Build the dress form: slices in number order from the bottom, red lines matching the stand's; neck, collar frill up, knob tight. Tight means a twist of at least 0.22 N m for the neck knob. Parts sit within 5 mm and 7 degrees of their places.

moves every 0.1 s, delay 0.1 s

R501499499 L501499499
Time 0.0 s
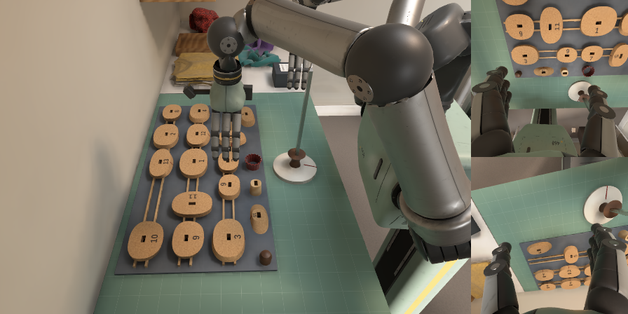C542 R551637502499600500491500400126t500425645i523574647m500574647r477574647e628560502 L494623401499600500509500600126t500576645i523426647m500426647r477426647e547551341

R501497499 L501497499
R501492499e499493500 L501493499e499494501
R501486499e499486501 L501486498e498486500
R501480499e499480501 L501480498e499481500
R501475498e499478499 L502475499e502479502
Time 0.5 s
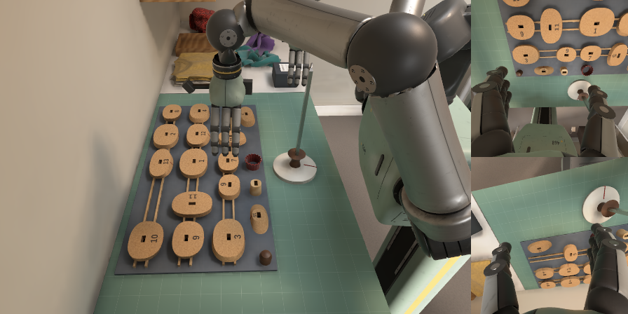C542 R551632502499600500491500400126t500425645i523574647m500574647r477574647e628556502 L494619401500600500509500600126t500576645i523426647m500426647r477426647e547548341

R501473499e499477498 L502474499e503478504
R501476499e499478499 L501476499e501479503
R501478499e499478500 L500478499e499479502
R501479499e499479501 L501479499e499480501
R501479498e499480501 L501480499e499480501
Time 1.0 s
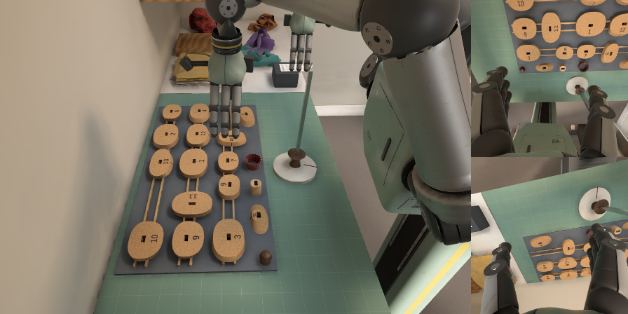C542 R551619503499600500491500400126t500425645i523574647m500574647r477574647e628544501 L494606401500600500509500600126t500576645i523426647m500426647r477426647e548536342

R501477498e499479500 L501478499e500480501
R501478499e499479500 L501478498e499480501
R501480499e499480501 L502479498e499481501
R501480499e498480501 L501480499e499480501
R501479499e499480501 L501480499e499480501
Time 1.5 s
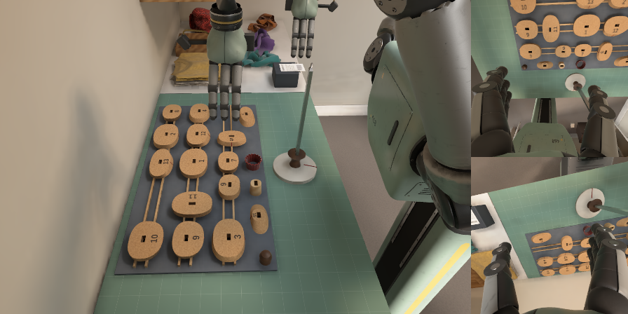C542 R551608502499600500491500400126t500425645i523574647m500574647r477574647e628533501 L494595401500600500509500600126t500576645i523426647m500426647r477426647e548524342

R501480499e499480502 L501481499e498481500
R501485498e498482504 L501485499e496482498
R501491498e498488503 L501491498e497488499
hold
hold
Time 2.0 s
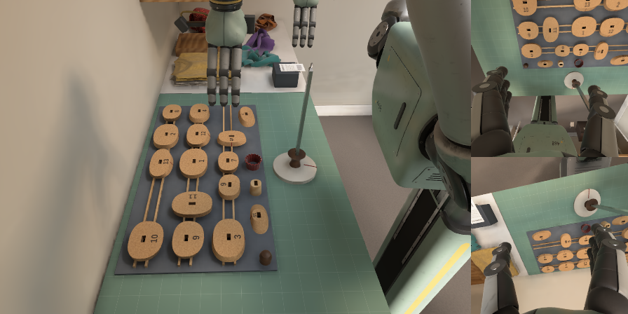C542 R551601502499600500491500400126t500425645i523574647m500574647r477574647e628523502 L494587401500600500509500600126t500576645i523426647m500426647r477426647e547515341

L501498499
hold
hold
Rr500502499
Rr500509496
Rr500514493
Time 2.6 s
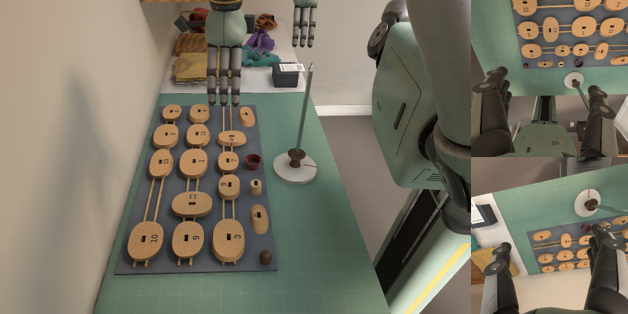C542 R551601502499600500491500400126t500425645i523574647m500574647r477574647e628523502 L494587401500600500509500600126t500576645i523426647m500426647r477426647e547515341

Rr500522487
hold
Rr500513491
Rr500508493
hold
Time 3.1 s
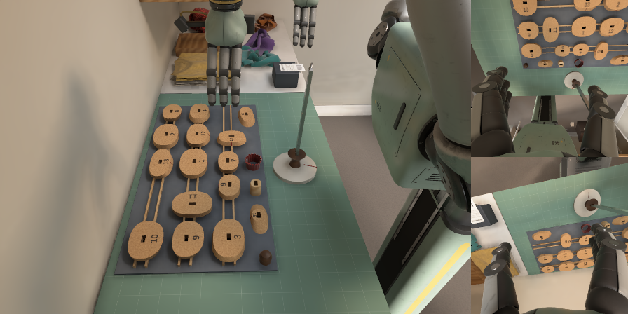C542 R551601502499600500491500400126t500425645i523574647m500574647r477597633e628523502 L494587401500600500509500600126t500576645i523426647m500426647r477426647e547515341

hold
Rr500502499 B499499501
Rr500500501 B497494505
Rr500500501 B493487512
B489480519
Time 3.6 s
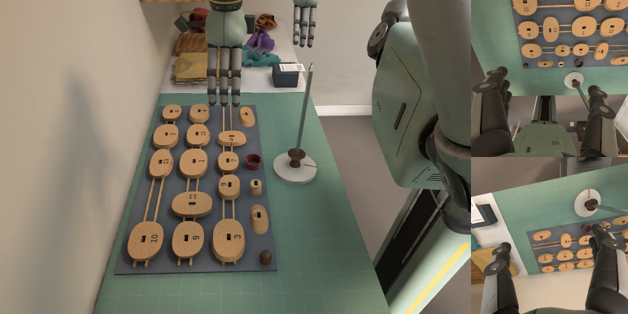C542 R551601502499600500491500400126t500424645i523574647m500574647r477603629e628523503 L494587400500600500508500600126t500576645i523426647m500426647r477426647e548515342

B486473524
Rr500501499 B483467529
B480460536
Rr500502498 B478455541
B476451545
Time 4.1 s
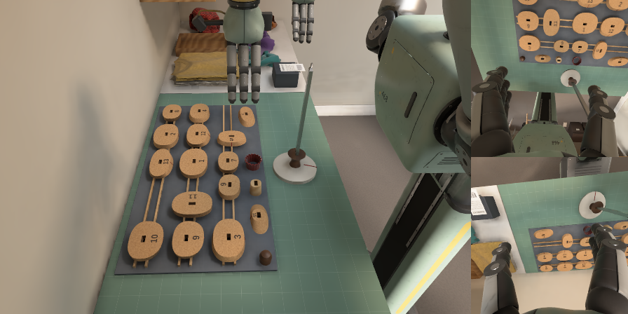C542 R549601511499600500501500400126t500424645i523574647m500574647r477601631e626523519 L503587404500600500498500600126t500576645i523426647m500426647r477426647e562515350

B474447548
B472443551
B470439554
B469437557
B470438556
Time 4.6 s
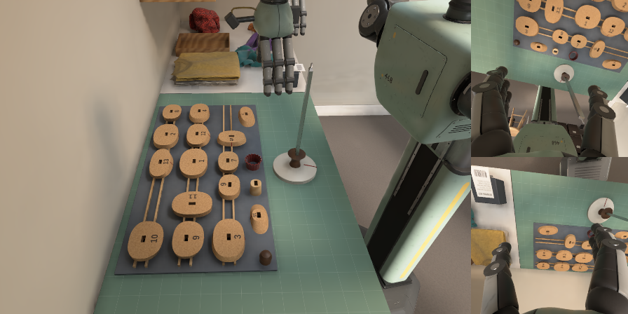C542 R543600525499600500520500402126t500424645i523574647m500574647r477601631e617523548 L518587411500600500479500598126t500576645i523426647m500426647r477426647e587515371

B469436558
B470438556
B470438556
B471440554
R502499500 B473444550
